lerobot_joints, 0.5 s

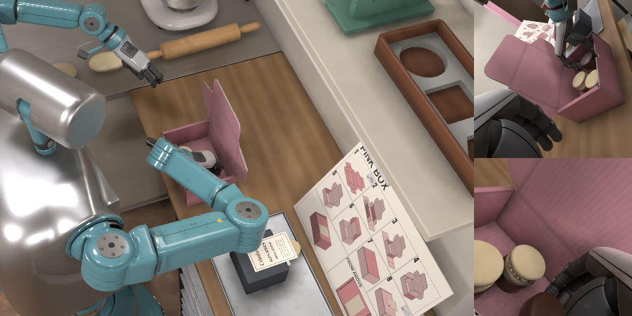R joints 80 14 -102 116 36 -95 110, 400 -7 959, 0 0 -100, 100 -8 0, 43, tips 15 18 125, 21 75 125, 4 77 125. L joints 68 88 -72 123 107 -38 -50, 409 291 1061, 30 -6 -95, -35 92 -17, 36, tips 15 -21 124, 21 -72 125, 4 -72 125. Torso joints 380. Base. Camera -64 -740 2353, 35 44 -83, 83 -55 6
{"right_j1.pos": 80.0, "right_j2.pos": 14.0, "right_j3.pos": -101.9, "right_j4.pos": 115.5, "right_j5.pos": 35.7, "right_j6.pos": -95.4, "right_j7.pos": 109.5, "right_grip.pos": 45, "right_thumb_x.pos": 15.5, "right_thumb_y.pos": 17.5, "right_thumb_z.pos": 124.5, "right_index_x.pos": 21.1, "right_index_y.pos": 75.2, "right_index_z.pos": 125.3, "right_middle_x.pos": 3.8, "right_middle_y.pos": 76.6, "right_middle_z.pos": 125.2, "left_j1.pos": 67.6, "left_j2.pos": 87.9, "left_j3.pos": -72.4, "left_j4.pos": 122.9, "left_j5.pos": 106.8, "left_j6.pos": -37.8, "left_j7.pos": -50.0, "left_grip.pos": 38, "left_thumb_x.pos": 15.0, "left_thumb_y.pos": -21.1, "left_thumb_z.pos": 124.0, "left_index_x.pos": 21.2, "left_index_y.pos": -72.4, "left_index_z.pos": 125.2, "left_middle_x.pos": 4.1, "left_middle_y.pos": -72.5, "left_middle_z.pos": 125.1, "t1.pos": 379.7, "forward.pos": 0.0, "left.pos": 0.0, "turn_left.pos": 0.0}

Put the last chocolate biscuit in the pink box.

{"right_j1.pos": 77.6, "right_j2.pos": 13.8, "right_j3.pos": -103.7, "right_j4.pos": 113.6, "right_j5.pos": 32.7, "right_j6.pos": -93.6, "right_j7.pos": 109.9, "right_grip.pos": 30, "right_thumb_x.pos": 16.0, "right_thumb_y.pos": 28.1, "right_thumb_z.pos": 123.0, "right_index_x.pos": 20.5, "right_index_y.pos": 66.5, "right_index_z.pos": 124.4, "right_middle_x.pos": 4.0, "right_middle_y.pos": 74.9, "right_middle_z.pos": 124.7, "left_j1.pos": 67.7, "left_j2.pos": 87.9, "left_j3.pos": -72.4, "left_j4.pos": 122.9, "left_j5.pos": 106.8, "left_j6.pos": -37.8, "left_j7.pos": -50.1, "left_grip.pos": 38, "left_thumb_x.pos": 14.9, "left_thumb_y.pos": -21.1, "left_thumb_z.pos": 124.0, "left_index_x.pos": 21.6, "left_index_y.pos": -73.1, "left_index_z.pos": 125.6, "left_middle_x.pos": 4.1, "left_middle_y.pos": -72.6, "left_middle_z.pos": 125.0, "t1.pos": 379.8, "forward.pos": -0.1, "left.pos": -0.1, "turn_left.pos": 0.0}
